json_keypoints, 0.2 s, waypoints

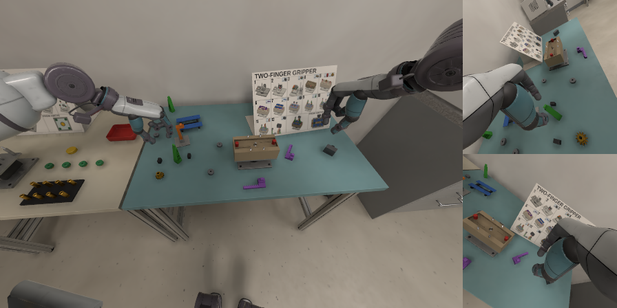R 626 -221 253, -2 1 -100, 92 38 -2, 10, tips 21 37 153, 23 80 155, 8 54 93. L 549 342 170, 3 -3 -100, -63 78 -4, 21, tips 21 -29 153, 22 -87 155, 9 -54 93. Base. Head 11 51. Camera 202 14 562, 62 12 -77, 18 -98 0
{"right": {"points": [628.9, -222.0, 373.3, 612.4, -226.6, 253.6, 640.0, -215.2, 253.1], "thumb": [21.4, 36.6, 153.3], "index": [23.1, 79.6, 155.3], "middle": [8.1, 54.3, 93.1]}, "left": {"points": [545.2, 345.1, 290.4, 535.7, 357.9, 169.7, 561.5, 326.1, 171.3], "thumb": [21.2, -29.3, 153.4], "index": [22.4, -86.8, 154.6], "middle": [8.8, -54.5, 93.1]}, "base": [0.0, 0.0, 0.000], "head": [0.185, 0.885]}

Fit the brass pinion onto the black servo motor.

{"right": {"points": [623.9, -266.7, 400.9, 604.9, -270.8, 281.5, 633.6, -259.8, 280.6], "thumb": [21.4, 35.0, 153.3], "index": [23.0, 79.4, 155.2], "middle": [8.5, 54.4, 92.6]}, "left": {"points": [512.8, 361.1, 252.2, 504.4, 374.0, 131.4, 526.2, 339.2, 133.1], "thumb": [21.4, -29.3, 153.5], "index": [22.3, -86.6, 154.5], "middle": [8.8, -54.4, 93.2]}, "base": [0.4, 0.0, 0.000]}
